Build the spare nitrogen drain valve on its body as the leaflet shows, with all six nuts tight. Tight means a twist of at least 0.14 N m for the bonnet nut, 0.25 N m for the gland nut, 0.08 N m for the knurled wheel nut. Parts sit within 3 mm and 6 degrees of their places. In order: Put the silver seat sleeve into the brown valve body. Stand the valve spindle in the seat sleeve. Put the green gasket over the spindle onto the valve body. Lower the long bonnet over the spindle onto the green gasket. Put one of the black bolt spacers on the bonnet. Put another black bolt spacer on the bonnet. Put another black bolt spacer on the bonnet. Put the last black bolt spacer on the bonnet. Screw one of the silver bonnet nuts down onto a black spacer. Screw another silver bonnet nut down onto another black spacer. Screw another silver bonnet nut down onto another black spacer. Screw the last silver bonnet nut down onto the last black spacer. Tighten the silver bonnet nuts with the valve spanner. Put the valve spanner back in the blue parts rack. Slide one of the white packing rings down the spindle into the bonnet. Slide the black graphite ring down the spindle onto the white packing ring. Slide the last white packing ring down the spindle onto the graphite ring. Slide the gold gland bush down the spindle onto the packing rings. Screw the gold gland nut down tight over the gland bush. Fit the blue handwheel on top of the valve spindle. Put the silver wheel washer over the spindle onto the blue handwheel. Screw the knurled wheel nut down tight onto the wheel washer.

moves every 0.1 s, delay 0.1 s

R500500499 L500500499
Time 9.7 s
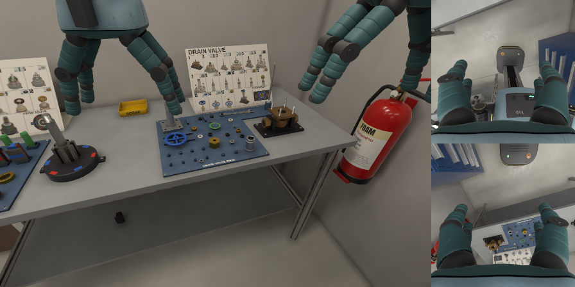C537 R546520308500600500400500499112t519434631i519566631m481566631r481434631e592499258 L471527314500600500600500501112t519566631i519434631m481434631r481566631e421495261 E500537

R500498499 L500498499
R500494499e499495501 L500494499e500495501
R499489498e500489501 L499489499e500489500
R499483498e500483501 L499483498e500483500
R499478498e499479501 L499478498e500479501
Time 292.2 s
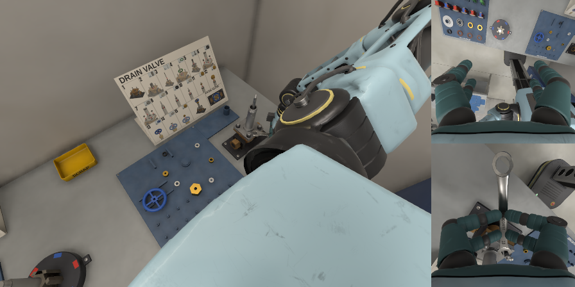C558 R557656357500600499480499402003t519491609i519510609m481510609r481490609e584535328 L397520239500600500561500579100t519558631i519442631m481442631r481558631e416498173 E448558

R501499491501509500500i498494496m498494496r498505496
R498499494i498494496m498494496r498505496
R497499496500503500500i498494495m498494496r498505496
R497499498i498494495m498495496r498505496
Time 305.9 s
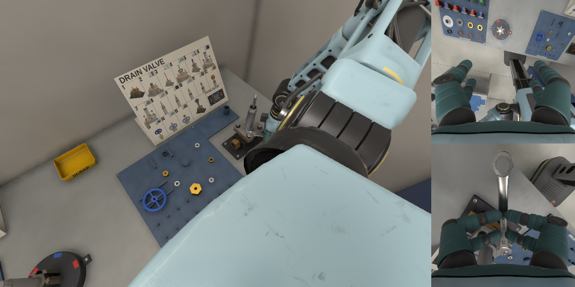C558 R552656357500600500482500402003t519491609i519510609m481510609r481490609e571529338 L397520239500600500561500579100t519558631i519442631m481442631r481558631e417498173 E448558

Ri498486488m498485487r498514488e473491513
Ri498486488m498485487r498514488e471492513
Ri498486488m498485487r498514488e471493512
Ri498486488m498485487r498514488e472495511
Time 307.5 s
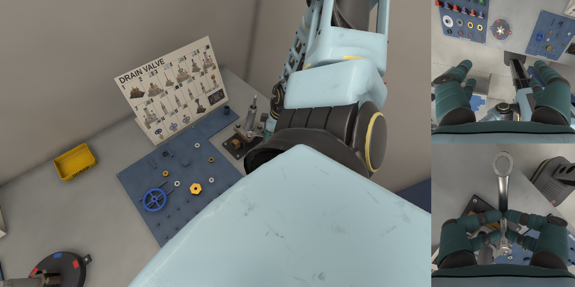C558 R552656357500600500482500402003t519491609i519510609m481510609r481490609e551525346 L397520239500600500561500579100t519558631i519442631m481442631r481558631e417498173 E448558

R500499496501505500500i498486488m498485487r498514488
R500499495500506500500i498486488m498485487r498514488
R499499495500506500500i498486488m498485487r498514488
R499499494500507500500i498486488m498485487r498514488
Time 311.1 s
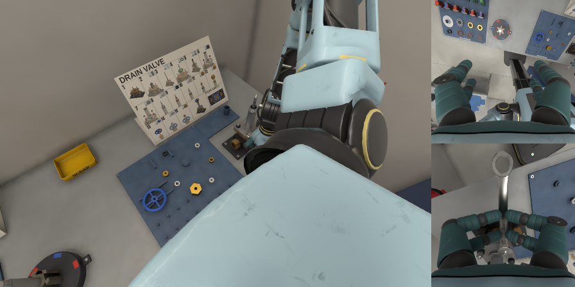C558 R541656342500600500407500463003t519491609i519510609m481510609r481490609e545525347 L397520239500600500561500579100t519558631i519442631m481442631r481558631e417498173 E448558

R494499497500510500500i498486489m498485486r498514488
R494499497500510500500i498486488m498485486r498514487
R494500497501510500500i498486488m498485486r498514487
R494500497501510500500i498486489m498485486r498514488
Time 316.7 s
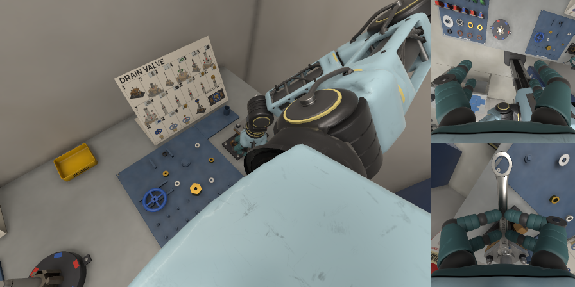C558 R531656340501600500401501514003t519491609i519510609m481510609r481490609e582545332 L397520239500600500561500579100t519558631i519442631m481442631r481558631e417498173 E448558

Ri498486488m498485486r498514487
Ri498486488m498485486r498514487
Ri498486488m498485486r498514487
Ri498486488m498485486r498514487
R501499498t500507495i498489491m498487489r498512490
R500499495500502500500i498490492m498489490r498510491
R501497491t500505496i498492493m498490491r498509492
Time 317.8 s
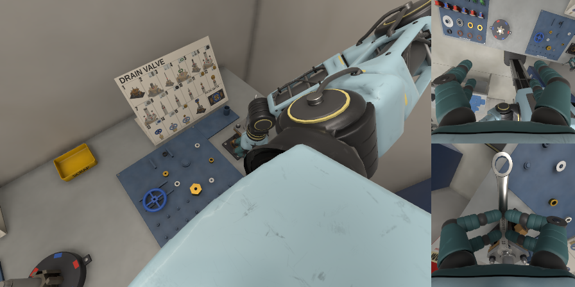C558 R532653335501600500401501515003t519491609i519510609m481510609r481490609e584542329 L397520239500600500561500579100t519558631i519442631m481442631r481558631e417498173 E448558

R524483487500483500500i498494496m498493494r498506495
R532484496500472500500i498495497m498493495r498506496
R537485503500462500500i498495497m498493495r498506496e509468475
R538488510500458500500i498495497m498493495r498506496e504469480
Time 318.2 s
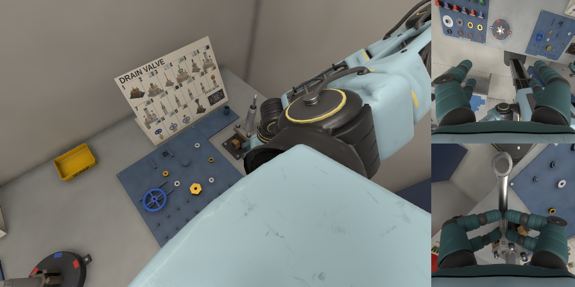C558 R541648332500600501400500492003t519491609i519510609m481510609r481490609e589532321 L397520239500600500561500579100t519558631i519442631m481442631r481558631e417499173 E448558

R535493516500457500500t500503498i498495496m498493495r498506496e498475490
R530501521500459500500i498495496m498493495r498506496e493485502
R524510525500461499500i498495496m498493495r498506496e491497512
R516517526500467499500i498495497m498494496r498506496e490508518
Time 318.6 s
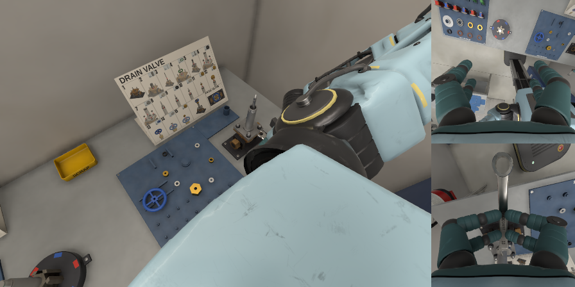C558 R552646338500600500417500444003t519491609i519510609m481510609r481490609e587526320 L397521239500600500561500579100t519558631i519442631m481442631r481558631e416499173 E448558

R507521522500477499500i498495497m498494496r498506496e491516520
R499521516500487500500i498495497m498494496r498506496e493519517
R494517509501494500500i498495497m498494496r498506496
R494511505i498495497m498494496r498506496
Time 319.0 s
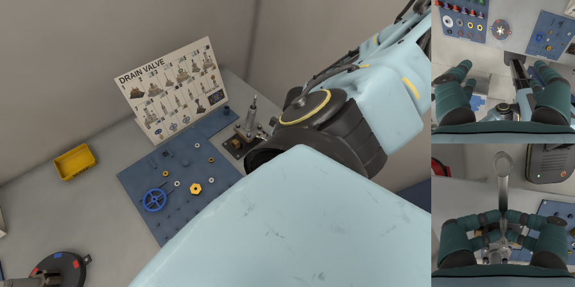C558 R554653345500600500436500424003t519490609i519510609m481510609r481490609e584531326 L397520239500600500561500579100t519558631i519442631m481442631r481558631e416499173 E448558

R496506501i498495497m498494496r498506496
R498503500i498495497m498494496r498506496
R499500499500500500500i498495497m498494496r498506496
Ri498495497m498494496r498506496
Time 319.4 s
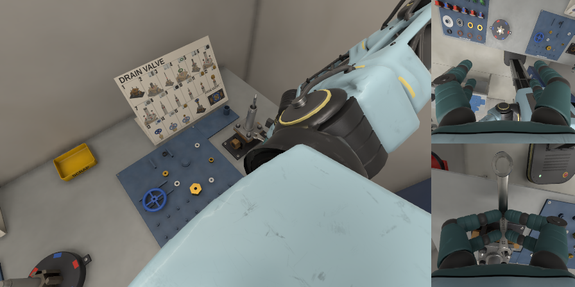C558 R553656346500600501436500423003t519491609i519510609m481510609r481490609e584533328 L397520239500600500561500579100t519558631i519442631m481442631r481558631e417498173 E448558

Ri498495497m498494496r498506496
Ri498495497m498494496r498506496
Ri498495497m498494496r498506496
R500499498i498495497m498494496r498506496
Ri498495497m498494496r498506496
Ri498495497m498494496r498506496
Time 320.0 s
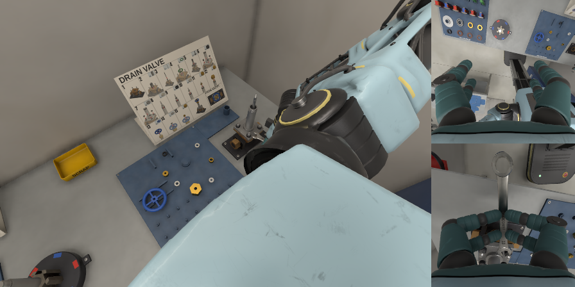C558 R553656346500600500436500423003t519491609i519510609m481510609r481490609e584533328 L397520239500600500561500579100t519558631i519442631m481442631r481558631e417498173 E448558

Ri498495497m498494496r498506496
Ri498495497m498494496r498506496
R501499500500498500500t500505497i498493495m498492494r498508494
R501499502500496500500t500506496i498491494m498490493r498509493
R500499503500495500500i498491493m498490492r498510492
R498500502t500506495i498491493m498490492r498510492
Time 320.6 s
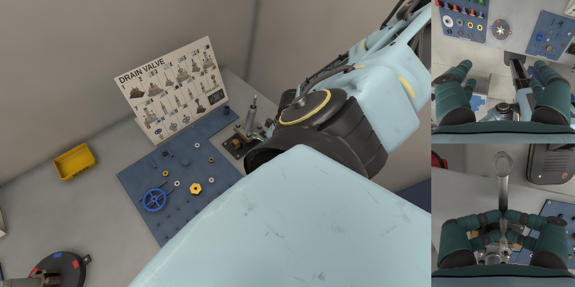C558 R553656347500600500439500421003t519491609i519510609m481510609r481490609e584533328 L397520239500600500561500579100t519558631i519442631m481442631r481558631e417498173 E448558

R498500501i498491493m498490493r498510492
R497499500i498491493m498490493r498510492
R497499499i498491493m498490493r498510492
R497499498i498491493m498490492r498510492
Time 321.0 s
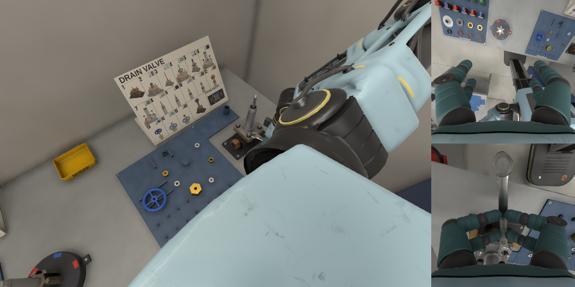C558 R552656348500600500440500420003t519491609i519510609m481510609r481490609e583534328 L397520239500600500561500579100t519558631i519442631m481442631r481558631e417498173 E448558

R497499498i498491493m498490492r498510492
R496499499i498491493m498490493r498510493
R495499500i498491493m498490493r498510493
R494499501i498491493m498491493r498510492
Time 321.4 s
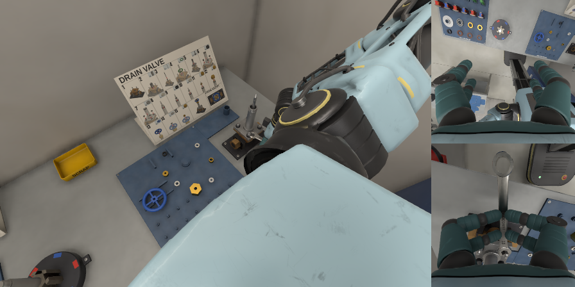C558 R551656348500600500440500420003t519491609i519510609m481510609r481490609e583534329 L397520239500600500561500579100t519558631i519442631m481442631r481558631e416498173 E448558

R494499501i498491493m498491493r498510492
R495499501i498491493m498491493r498510492
R497499500i498491493m498491493r498510492
Ri498491493m498491493r498510492
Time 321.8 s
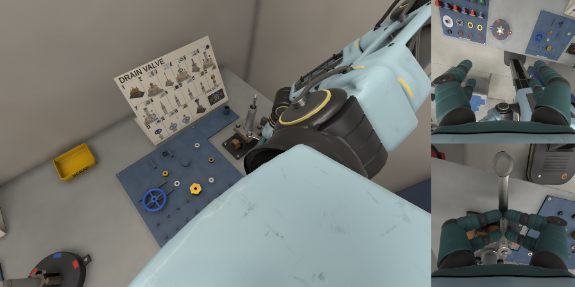C558 R549656348500600500440500420003t519491609i519510609m481510609r481490609e583535329 L397520239500600500561500579100t519558631i519442631m481442631r481558631e417498173 E448558

R500499499500499501500i498491493m498491493r498510492
Ri498491493m498491493r498510492
Ri498491493m498491493r498510492
Ri498491493m498491493r498510492
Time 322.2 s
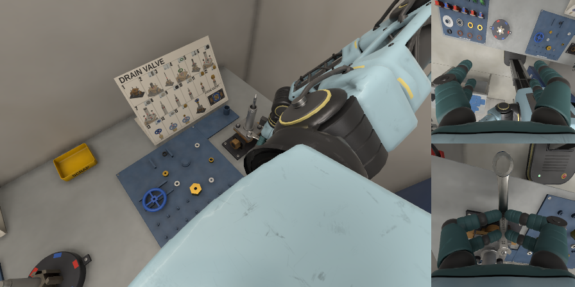C558 R549656349499600500441499419003t519491609i519510609m481510609r481490609e583535329 L397520239500600500561500579100t519558631i519442631m481442631r481558631e416498173 E448558

Rt500508494i498488490m498488490r498513489
R499499497500502500500t500509492i498486488m498486488r498514487
R498499496500504500500i498486488m498486488r498514487
R498499496500505500500i498486488m498486488r498515487
R498499496500505500500i498486488m498486488r498515487
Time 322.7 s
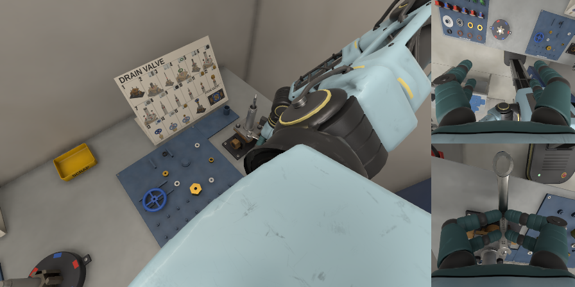C558 R548656348499600500438499421003t519491609i519510609m481510609r481490609e583535329 L397520239500600500561500579100t519558631i519442631m481442631r481558631e417498173 E448558

R498500495501505500500i498486488m498486488r498514487
R498499495500505500500t500509493i498486488m498486488r498514487
R497499495500506500500i498486488m498486488r498514487
R497499495500506500500i498486488m498486488r498514487
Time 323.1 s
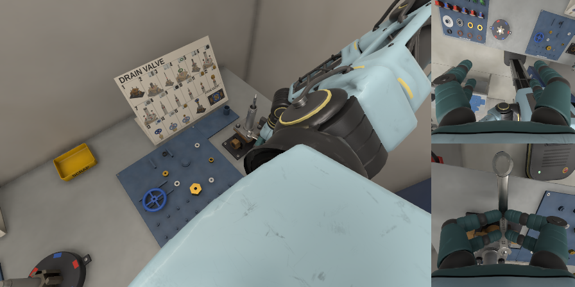C558 R548656347499600500433500425003t519491609i519510609m481510609r481490609e583535329 L397520239500600500561500579100t519558631i519442631m481442631r481558631e417498173 E448558

R497499495500506500500i498486488m498486488r498514488
R497499495500506500500i498486488m498486488r498514488
R497499495500506500500i498486488m498486488r498514488
R497499495500506500500i498486488m498486488r498514488
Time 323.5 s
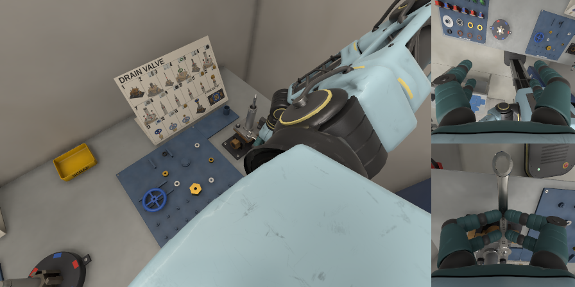C558 R547656346499600500428500430003t519491609i519510609m481510609r481490609e583535329 L397520239500600500561500579100t519558631i519442631m481442631r481558631e416498173 E448558

R497499495500506500500i498486488m498486488r498514488
R497499495500506500500i498486488m498486488r498514488
R497499495500506500500i498486488m498486488r498514488
R497499496500505500500i498486488m498486488r498514488
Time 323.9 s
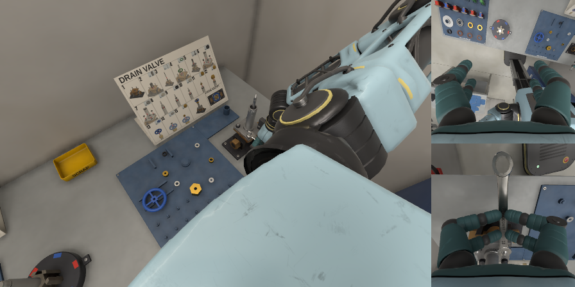C558 R546656345499600500423500436003t519491609i519510609m481510609r481490609e583536329 L397520239500600500561500579100t519558631i519442631m481442631r481558631e416498173 E448558

R497499496500505500500i498486488m498486488r498514488
R497499496500506500500i498486488m498486488r498514488
R497499496500506500500i498486488m498486488r498514488
R497499496500506500500i498486488m498486488r498514488
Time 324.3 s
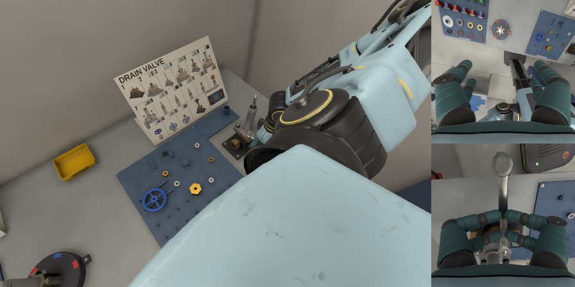C558 R545656344499600500419500441003t519491609i519510609m481510609r481490609e583536329 L397520239500600500561500579100t519558631i519442631m481442631r481558631e416498173 E448558

R497499496500506500500i498486488m498486488r498514488
R497499496500506500500i498486488m498486488r498514488
R497499496500506500500i498486488m498486488r498514488
R496499496500506500500i498486488m498486488r498514488
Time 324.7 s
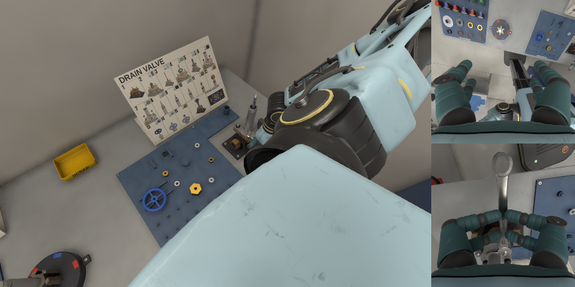C558 R544656344500600500416500446003t519490609i519510609m481510609r481490609e583536330 L397520239500600500561500579100t519558631i519442631m481442631r481558631e416498173 E448558

Ri498486488m498486488r498514488
Ri498486488m498486488r498514488
Ri498486488m498486488r498514488
R500499498i498486488m498486488r498514488
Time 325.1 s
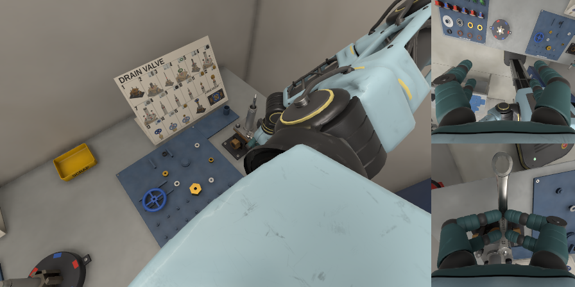C558 R543656343499600500414499450003t519490609i519510609m481510609r481490609e583537330 L396520239500600500561500579100t519558631i519442631m481442631r481558631e416498173 E448558

Ri498486488m498486488r498514488
R501499498500499500500i498486488m498486488r498514488
R502499500500496500500i498486488m498486488r498514488
R503499500500494500500i498486488m498486488r498514488
R503499500i498486488m498486488r498514488
Ri498486488m498486488r498514488
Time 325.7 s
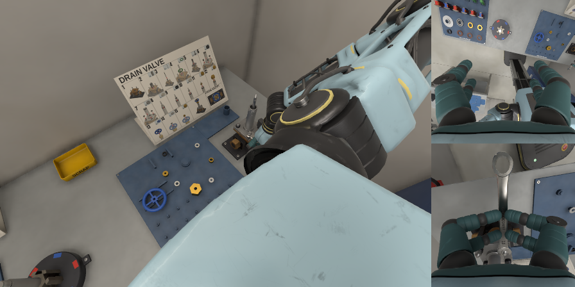C558 R544656344499600500416499446003t519491609i519510609m481510609r481490609e583536330 L397520239500600500561500579100t519558631i519442631m481442631r481558631e416498173 E448558

Ri498486487m498486488r498515487
Ri498486487m498486488r498514487
Ri498486487m498486488r498514487
Rt500508494i498488489m498488490r498513489
Rt500506495i498490491m498490492r498511491e493496506
Rt500506496i498491492m498491493r498509492e488493510
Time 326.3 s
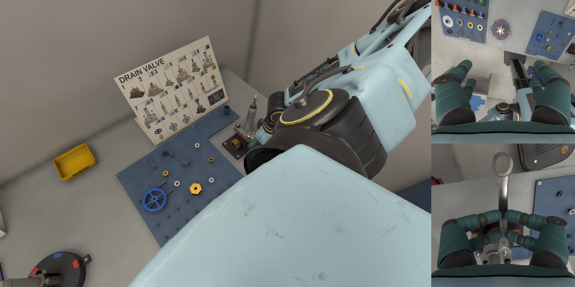C558 R544656344499600500417499445003t519491609i519510609m481510609r481490609e582536330 L397520239500600500561500579100t519558631i519442631m481442631r481558631e417498173 E448558

Rt500505497i498492494m498492494r498508494e485491512
Ri498493494m498493495r498508494e484490512
Rt500504497i498493494m498493495r498507494e483489512
Ri498493495m498494496r498507495e480489513
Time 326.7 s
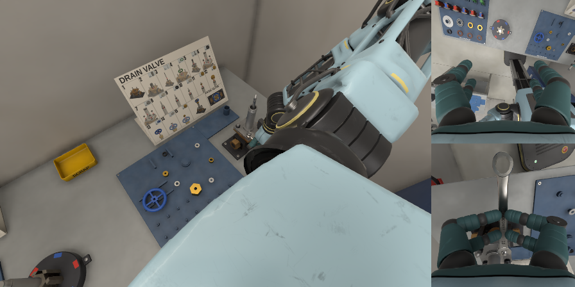C558 R544656344500600500417499445003t519491609i519510609m481510609r481490609e577532334 L397520239500600500561500579100t519558631i519442631m481442631r481558631e417498173 E448558

Rt500504498i498494495m498494496r498507495e479490513
Ri498494495m498494496r498506495e478490513
R500499499501500500500i498494495m498494496r498506495e476491513
Ri498494495m498494496r498506495e474491513
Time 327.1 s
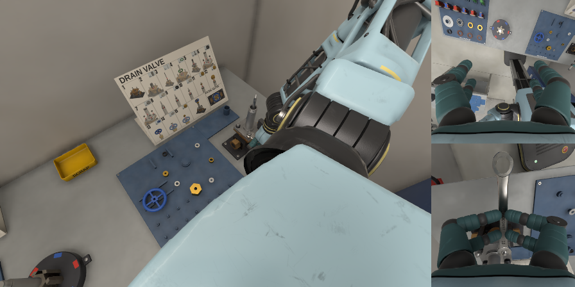C558 R544656344500600500417499445003t519491609i519510609m481510609r481490609e569529339 L397520239500600500561500579100t519558631i519442631m481442631r481558631e417498173 E448558

Ri498494495m498494496r498506495e473492512
Ri498494495m498494496r498506495e473493511
Ri498494495m498494496r498506495e473494510
Ri498494495m498494496r498506495e475495509
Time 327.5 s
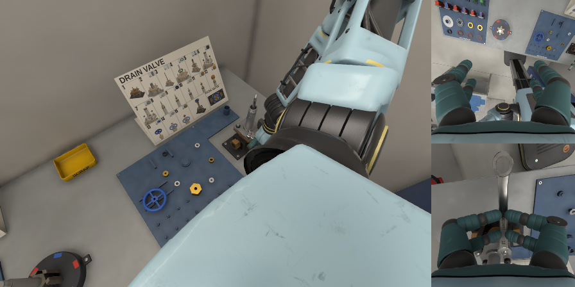C558 R544656344500600501417500445003t519491609i519510609m481510609r481490609e560526343 L397520239500600500561500579100t519558631i519442631m481442631r481558631e417498173 E448558

Ri498494495m498495496r498506495e477496508
Ri498494495m498495496r498506495e480497506
Ri498494495m498495496r498506495e482498505
Ri498494496m498494497r498506496e483499504
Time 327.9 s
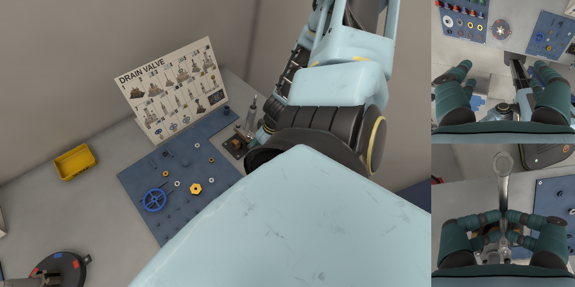C558 R544656344500600500417500445003t519491609i519510609m481510609r481490609e553525345 L397520239500600500561500579100t519558631i519442631m481442631r481558631e417499173 E448558

R500499499i498494496m498494497r498506496
Ri498494496m498494497r498506496e485499504
Ri498494495m498494496r498506496
Ri498494495m498494496r498506496e486499503
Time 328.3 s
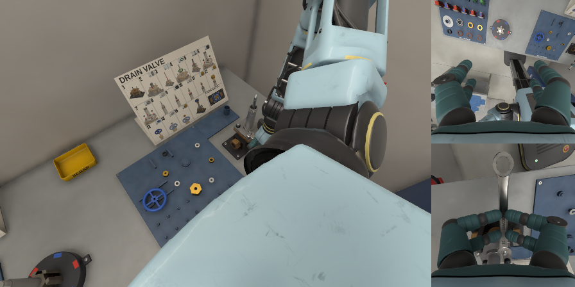C558 R544656344500600500417500445003t519491609i519510609m481510609r481490609e548525347 L397520239500600500561500579100t519558631i519442631m481442631r481558631e417498173 E448558

R502499497500501500500i498494495m498495496r498506496
R503498494500502500500i498494495m498494496r498506496
R508494490i498494495m498494496r498506496
R512490488i498494495m498494496r498506496
